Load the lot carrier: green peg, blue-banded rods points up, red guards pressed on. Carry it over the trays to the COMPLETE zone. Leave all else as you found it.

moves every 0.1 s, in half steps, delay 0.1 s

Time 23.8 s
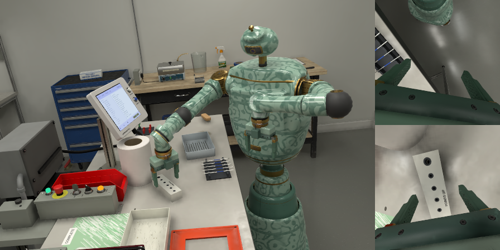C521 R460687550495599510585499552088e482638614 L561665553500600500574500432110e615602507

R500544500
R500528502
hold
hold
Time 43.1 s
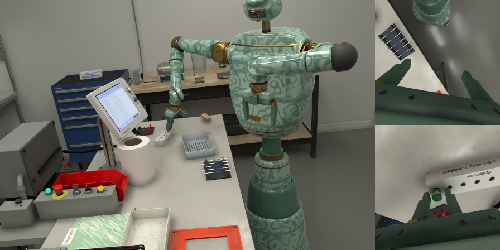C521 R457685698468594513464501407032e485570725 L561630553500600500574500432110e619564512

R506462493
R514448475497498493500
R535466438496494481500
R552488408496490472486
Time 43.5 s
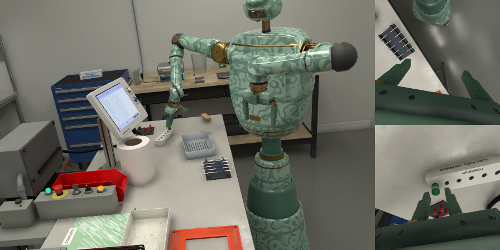C521 R459678694471595512465501406032e486565725 L561630553500600500574500432110e619564512

R560500395495490468500
R562502393493490468500
R561500395493490468500
R562500393493488468500
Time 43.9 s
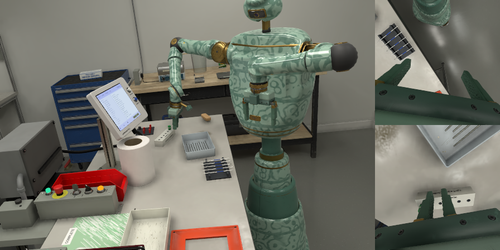C521 R472677673492599507472504404018e482577722 L561630553500600500574500432110e619564512

R562500393493488468500
R560498395495490468500
R559498397495490468500
R561498395495490468500e479584431
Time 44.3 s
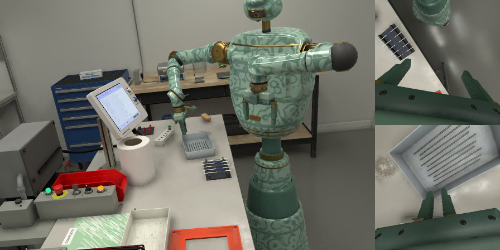C521 R483677653512599504480506402018e479591716 L561630553500600500574500432110e619564512

R561496395495490470500e481576424
R560496395493490470500
R561496397493490468500
R561496399495490468500
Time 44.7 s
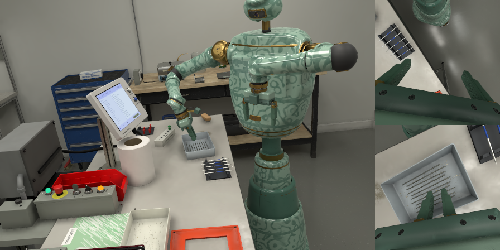C521 R497677628537593501490506401018e475612695 L561630553500600500574500432110e619564512

R559494399495490470500
R559494397493490470500
R559496399493490470500
R553506412495492470500
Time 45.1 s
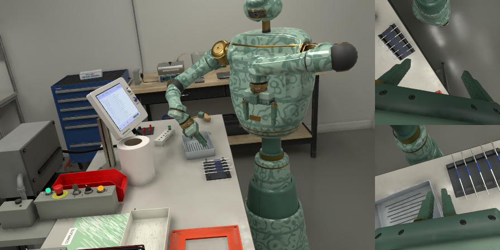C521 R510676606557582502499503400018e476622674 L561630553500600500574500432110e619564512

R536526443494492474500e531542437
R519536472494494480500
R508524492
hold
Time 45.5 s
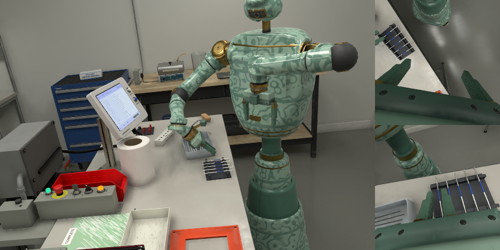C521 R516680596570571504505500400018e480628665 L561630553500600500574500432110e619564512

hold
hold
hold
R501524506
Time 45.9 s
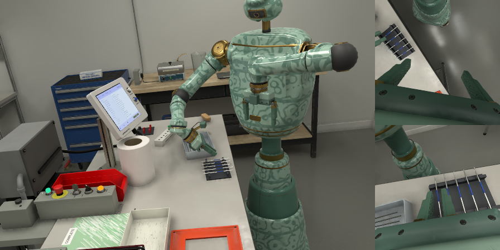C521 R517681595571571503504500400018e481629664 L561630553500600500574500432110e619564512

R500546508
R503552507
R501544502
R501528502
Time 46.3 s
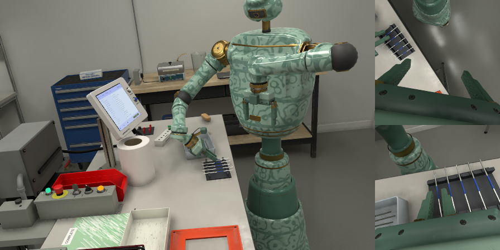C521 R517691597571571503504500400018e484632664 L561630553500600500574500432110e619564512

hold
R500500500
R500500500500500500482
hold
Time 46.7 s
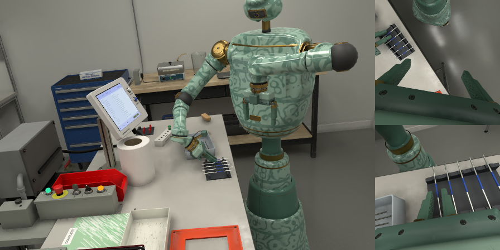C521 R517692597570571503504500400018e485633664 L561630553500600500574500432110e619564512

hold
hold
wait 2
R500472500501502506500
R498442501503504513500
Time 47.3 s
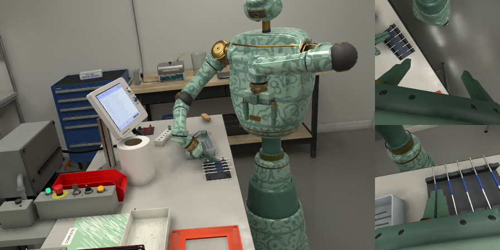C521 R517692597570571503504500400002e484632664 L561630553500600500574500432110e619564512

R493422504507508522500
R489420514510510529500
R478434534511512531500e466452531
R464456557513512534500e471456547
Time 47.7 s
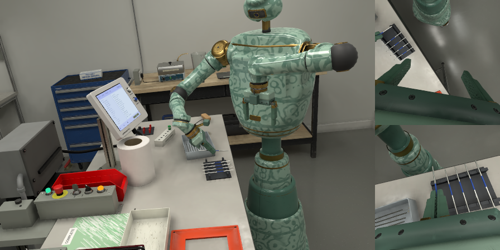C521 R515676598556583502497505400002e476622670 L561630553500600500574500432110e619564512

R453472577513512534500
R448482589513512534500
R446486592511512533500
R445488594513512534500
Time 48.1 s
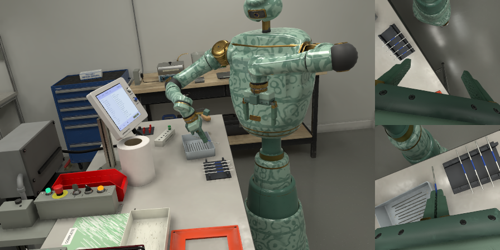C521 R506671612538593505487510401002e472615680 L561630553500600500574500432110e619564512

R445488594512512536500
R445486594512510536500
R445486596512510536500
R445484594513512534500
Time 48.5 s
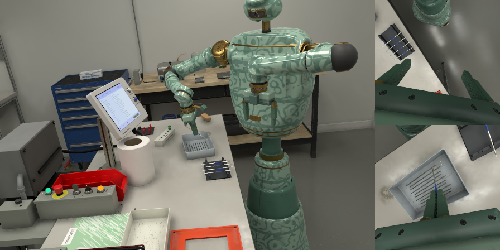C521 R495668632514599510476513404002e471604696 L561630553500600500574500432110e619564512

R445484594513512534500
R445484594512512536500
R447484596512512536500
R447482596512512536500
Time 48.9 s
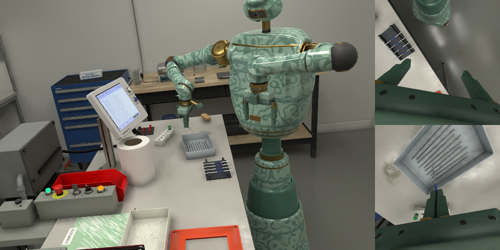C521 R483665651490598517464513407002e475593710 L561630553500600500574500432110e619564512

R447480596513512534500
R447480594512512536500
R448484592512512536500
R449488587511512533500
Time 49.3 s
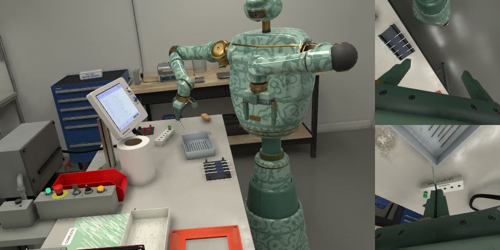C521 R472661671468591527454510412002e481581721 L561630553500600500574500432110e619564512

R461496561509510525500
R476504533507506516500
R483508519504504511500
R484508517502502509500e506514508
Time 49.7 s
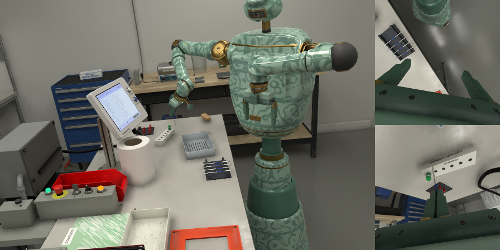C521 R463660685453581535446505416002e485575725 L561630553500600500574500432110e619564512

R483508519502502509500e511524513
R482510516504502509500e513528513 Le500500498
R484510517504504509500e512528511 Le498500500
R482512516504504511500e514530511 Le498500500
